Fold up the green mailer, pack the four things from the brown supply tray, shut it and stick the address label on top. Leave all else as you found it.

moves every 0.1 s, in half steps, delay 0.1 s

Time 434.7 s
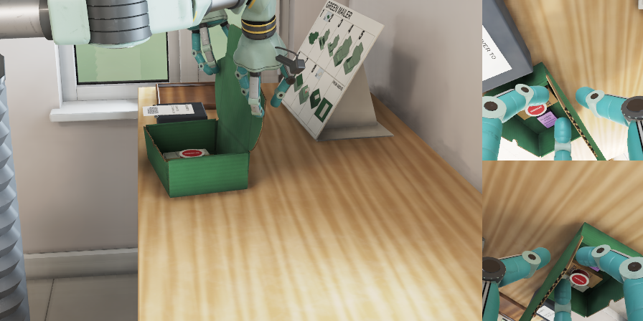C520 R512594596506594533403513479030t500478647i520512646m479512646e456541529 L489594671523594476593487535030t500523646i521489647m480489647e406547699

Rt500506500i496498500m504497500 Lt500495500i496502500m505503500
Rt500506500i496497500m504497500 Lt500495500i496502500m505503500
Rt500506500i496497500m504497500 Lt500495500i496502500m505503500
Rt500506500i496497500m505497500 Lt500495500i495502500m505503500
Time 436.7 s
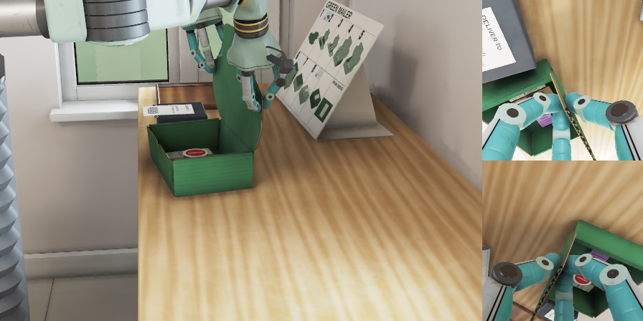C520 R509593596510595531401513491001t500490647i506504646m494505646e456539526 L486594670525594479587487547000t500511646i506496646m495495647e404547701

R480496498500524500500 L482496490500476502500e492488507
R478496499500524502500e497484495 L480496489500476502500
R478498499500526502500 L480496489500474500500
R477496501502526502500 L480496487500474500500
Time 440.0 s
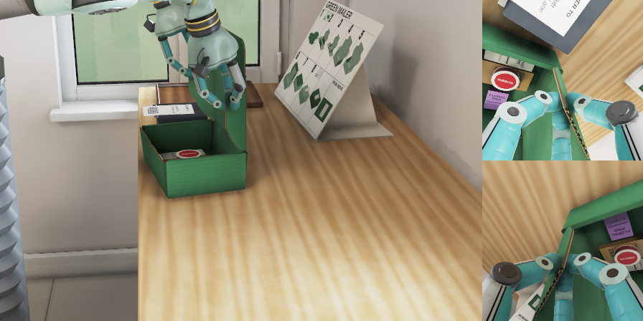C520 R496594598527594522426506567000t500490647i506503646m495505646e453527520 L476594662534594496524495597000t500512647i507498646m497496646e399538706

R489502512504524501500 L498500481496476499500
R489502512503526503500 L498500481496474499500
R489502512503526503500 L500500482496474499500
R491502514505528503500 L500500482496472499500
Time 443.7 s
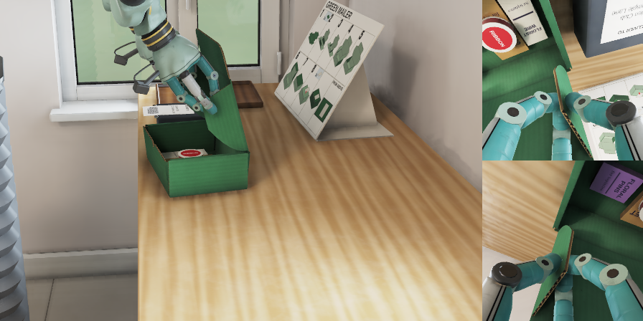C520 R487598605556582511488495599000t500490647i506504646m495504646e452516536 L473598651552583521455505589000t500511647i507498646m496496646e406530695

R486516497506500483500e505514507 L487514495506502483500
R486516497506500481500 L487512495506500483500
R488516497506498483500 L489514495506500483500
R488516497504498482500 L489514495506500483500
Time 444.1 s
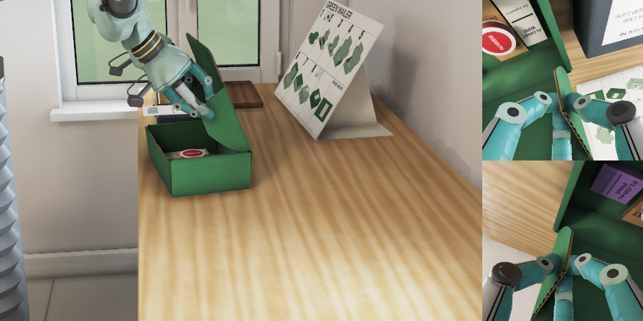C520 R485600604564576513488493599000t500490647i506504646m495504646e452518536 L471600650560576524456507590000t500511647i507498646m496496646e407532696

R490516498503498484500 L491514496504500482500
R490514498503500484500 L491512496503500484500
R490514498505500487500 L490512498503500486500
R490510500505500489500 L491508496505500489500
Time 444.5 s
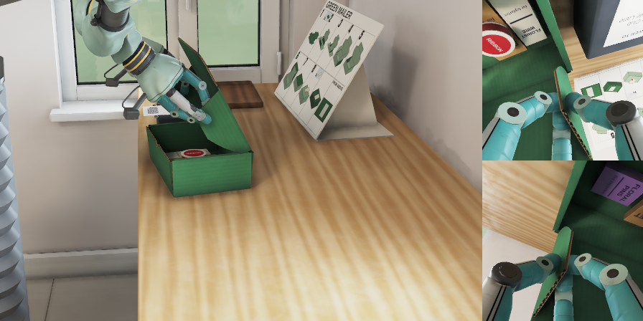C520 R484602604570570515487492599000t500490647i506504646m495505646e453521537 L469602650567570526457509590000t500511647i507498646m496496646e407536696

R492508500505498489500e508532500 L493506496504502491500
Re507528497
L497500497501500496500
hold
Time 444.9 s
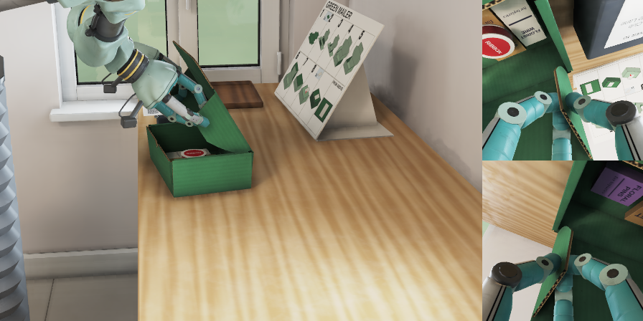C520 R483603603574565517486491599000t500490647i506504646m495505646e454525538 L469604650570566526458509590000t500511647i507498646m496496646e408538696

hold
hold
R498504502500500498500 L496502499501500496500
R496506501501500494500 L496504499501500494500
R494510499502500490500e507530506 L494508499504500491500
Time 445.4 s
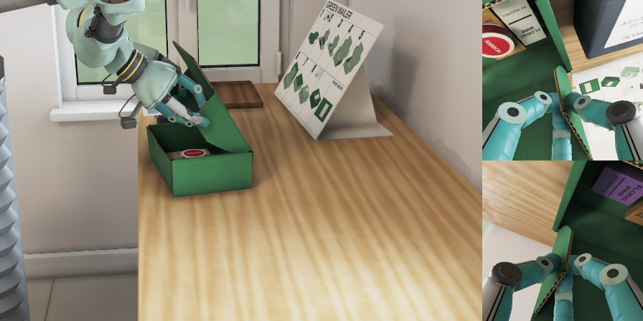C520 R483604603574565517486490599000t500490647i506504646m495504646e454525537 L468604650571565527457510590000t500511647i507498646m496496646e408538696

R494512499503500488500e508540500 L495510497504500491500
R492514498503500486500e509550498 L493514496505500487500
R492518498503500486500e509556498 L491516494505500487500
R492518498503500484500 L489516495505502485500
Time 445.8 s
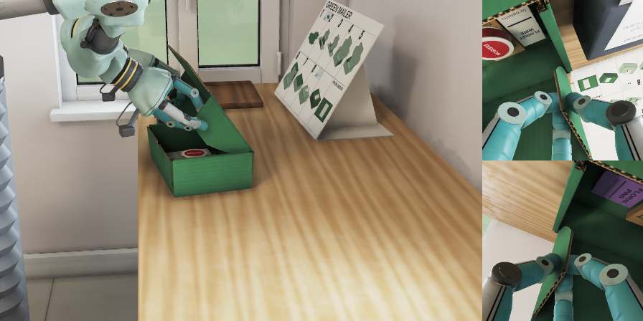C520 R482605603578559518485490598000t500490647i506504646m495505646e455530538 L468606649575560529458510590000t500511647i507498646m496496646e409541695

R492516498504500482500 L489516495505502485500
R492518500506498483500e505552505 L490518498504500482500
R492518500506498483500e504558501 L491516496504500482500
R494518501506500483500 L493516496504500482500
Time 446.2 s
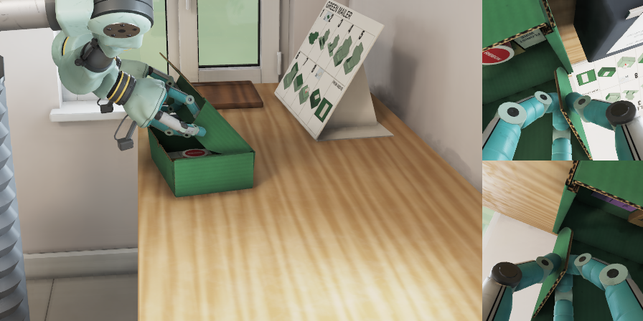C520 R481608603583552520484489598000t500490647i506504646m495504646e456538538 L466609649580552530459511590000t500511647i507498646m496496646e409547694

R492518500503500484500e501566496 L495516495505500485500
R494516501503500484500 L495514497505500485500
R494514501503500486500 L495512497505500487500
R494510499505500489500 L495508497503500488500
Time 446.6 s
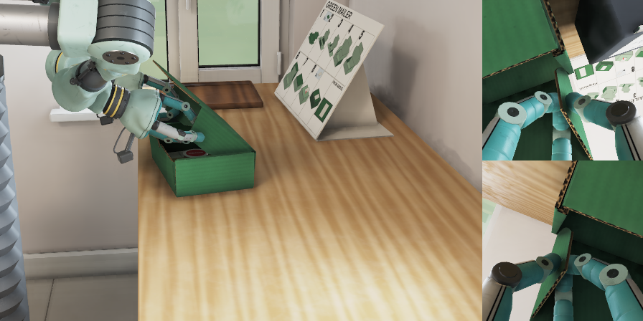C520 R480611603588544521483488598000t500490647i506504646m495504646e457548538 L466611649584544531460513591000t500511647i507498646m496496646e410554693

R494508499502500492500 L495506497502500492500
R496504499501500494500
hold
hold
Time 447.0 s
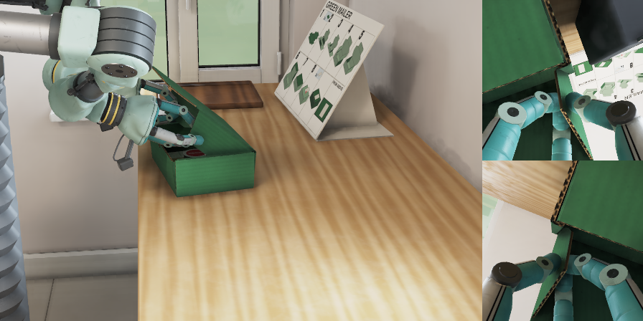C520 R480612603590539521483487598000t500490647i506504646m495504646e456553538 L465612648586540532461513591000t500511647i507498646m496496646e410558692

hold
R498498498t500510495i491494494m509494494
R499498496t500503498i497498498m503498498
R502498492t500499500i501500500m499500500
R502498492t500498500i502501500m498501500
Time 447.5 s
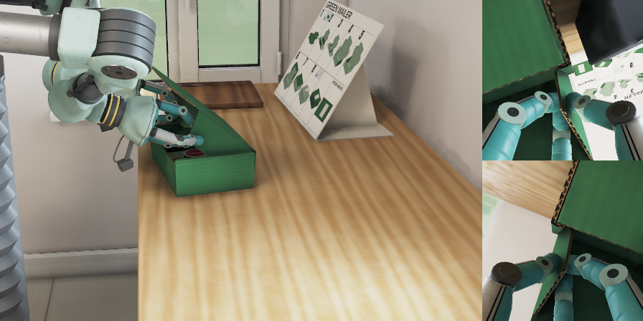C520 R480612602590539521483487598001t500490647i506504646m494505646e456554537 L465613648586540532461513591000t500511647i507498646m496496646e410558692

Rt500497500i503502500m497501500
Rt500497500i503503500m497502500
Rt500492499i508505500m492504500
R498498500t500492498i508504500m492504500
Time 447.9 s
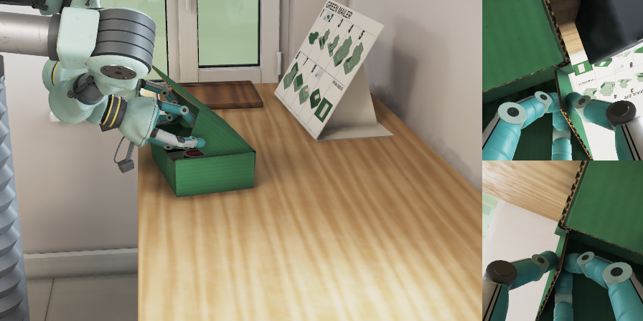C520 R480613601590539521483487598008t500485648i509505646m491506646e456554536 L465612649586540532461513591000t500511647i507498646m496496646e410558692

Rt500493498
Rt500499500i504502501
Rt500502501
R493494496m499500501
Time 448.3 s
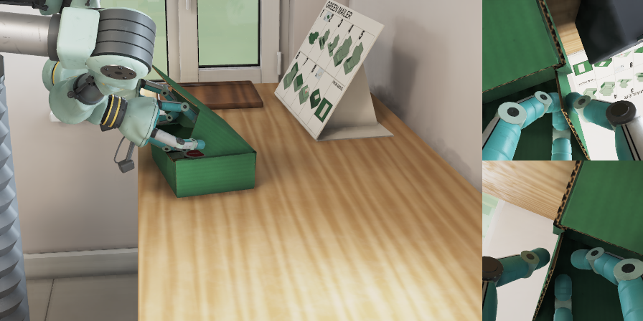C520 R480613601590539521483487598024t500477646i516509646m484510646e456554536 L465612648586540531461513591000t500511647i507498646m496496646e410558692

R483490494
R470482489
R458476485e501502494
R453470479502500500500 Le503496497
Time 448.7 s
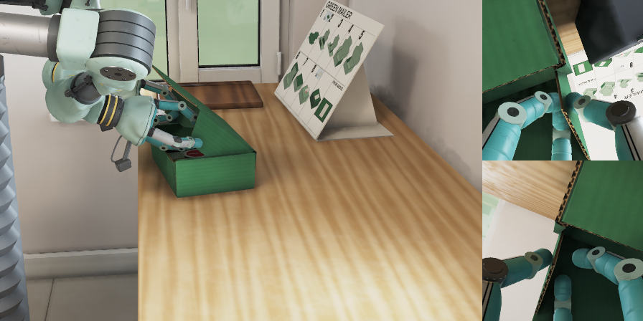C520 R478612601590539521483487598024t500480647i517510647m483510647e456554536 L465612648586540531461513591000t500511647i507498646m496496646e410558692

R458470476505502503500
R472470467510504508500
R489474457519506515500
R504476446525508518500
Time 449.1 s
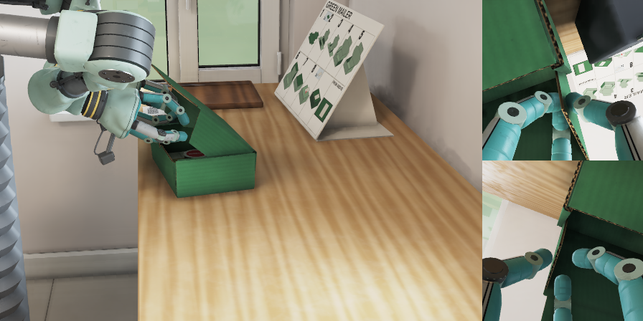C520 R472607597589540522483484597024t500480647i517510647m483510647e456554533 L465612648586540531461513591000t500511647i507498646m496496646e410557692

R511472441529510519500
R512476443527508518500
R510478453523506517500
R507484467518504512500
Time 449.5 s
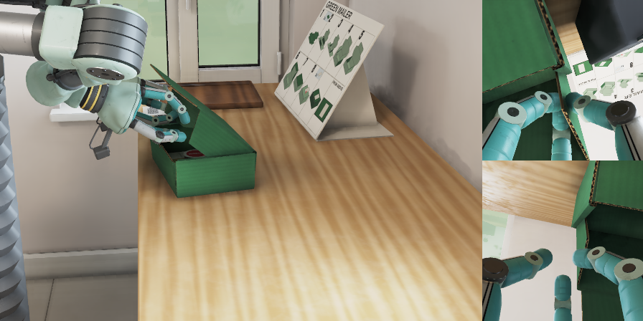C520 R473603588586546524491469594024t500480647i517510647m483510647e454549518 L465612648586540531461513591000t500511647i507498646m496496646e410557692

R504490482
hold
hold
hold
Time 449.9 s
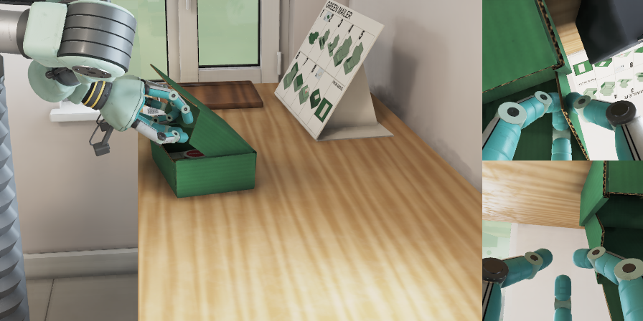C520 R474602584584548526494461592024t500480647i517510647m483510647e452547510 L465612648586540532461513591000t500511647i507498646m496496646e410557692

hold
R498492500505502505500t500497500i503502500m497502500
R500488500510504508500t500490500i509505500m491505500e496484489
R500480500519506515500e493476478
R500478500527508518500e488478471
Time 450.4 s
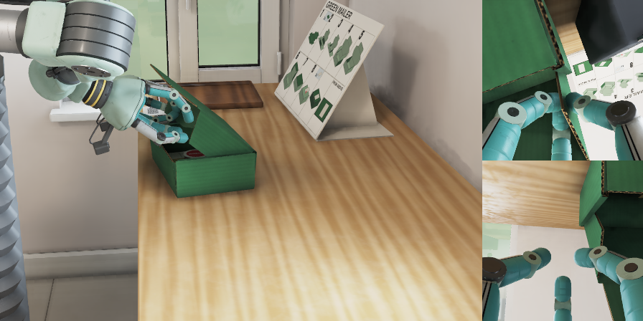C520 R474601584583550526496459591031t500476647i520512647m480512647e452546509 L465612648586540531461513591000t500511647i507498646m496496646e410558692

R502470500530510521500
R502472500532510523500
R502470500532510523500
R502470500532510523500
